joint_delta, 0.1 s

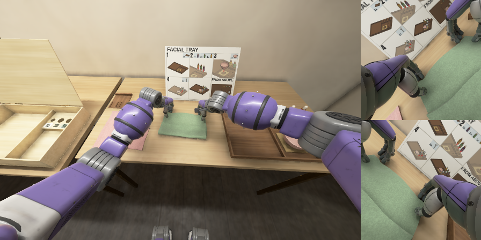R joints 90 31 -89 82 39 -51 58, 607 -92 16, 1 0 -100, 98 17 1, 27, tips 13 26 124, 21 68 125, 4 68 126, -12 69 121. L joints 59 12 -28 77 21 -67 6, 619 92 16, 1 0 -100, -95 31 -1, 27, tips 13 -26 124, 21 -67 126, 4 -68 125, -13 -69 121. Torso joints 442. Base. Head 3 51. Camera 157 4 520, 64 3 -77, 5 -100 0

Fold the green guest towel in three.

R493510501523486492514495t502503499i500498499m500499499r500493500 L484506500523497495506498t502505500i500507500m500505500r500510500
